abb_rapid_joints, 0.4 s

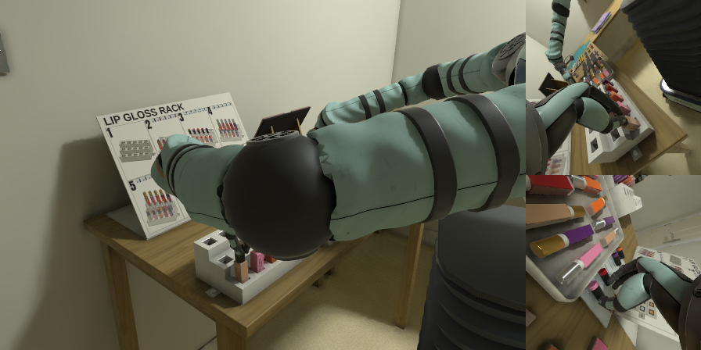R joints 47 70 -58 85 116 -38 -63, 551 -330 43, 35 -11 -93, 31 95 0, 25, tips 13 21 104, 18 59 105, 4 58 105. L joints 73 54 -74 84 141 -74 -54, 488 138 101, -1 0 -100, 29 96 0, 3, tips 15 -31 103, 18 -42 104, 3 -51 106. Torso joints 249. Base. Camera 224 652 466, 37 -85 -37, -92 -40 0
T_ROB_R: MoveAbsJ [47.2,69.7,-58.1,84.6,115.8,-38.2,-63.4], vmax, fine, tool0;
T_ROB_R: g_MoveTo 24.9;
T_ROB_R: Set_thumb [13.1,20.9,104.4];
T_ROB_R: Set_index [17.6,58.7,105.2];
T_ROB_R: Set_middle [3.8,58.2,105.1];
T_ROB_L: MoveAbsJ [73.1,53.6,-74.3,83.9,140.7,-73.9,-53.9], vmax, fine, tool0;
T_ROB_L: g_MoveTo 3.4;
T_ROB_L: Set_thumb [14.7,-30.6,103.5];
T_ROB_L: Set_index [17.9,-41.8,103.6];
T_ROB_L: Set_middle [2.7,-51.3,105.7];
Set_torso [249.1];
Set_base [0.0,0.0,0.0];

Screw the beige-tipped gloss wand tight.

T_ROB_R: MoveAbsJ [47.2,69.8,-58.0,84.5,116.0,-38.3,-63.5], vmax, fine, tool0;
T_ROB_R: Set_thumb [12.9,21.0,104.5];
T_ROB_R: Set_index [17.6,58.9,105.7];
T_ROB_R: Set_middle [3.7,58.6,105.1];
T_ROB_L: MoveAbsJ [78.9,40.2,-76.5,64.8,156.3,-110.4,-76.0], vmax, fine, tool0;
T_ROB_L: g_MoveTo 0.0;
T_ROB_L: Set_thumb [14.7,-44.3,99.1];
T_ROB_L: Set_index [16.7,-36.1,101.8];
T_ROB_L: Set_middle [3.8,-43.1,102.5];
Set_torso [248.1];
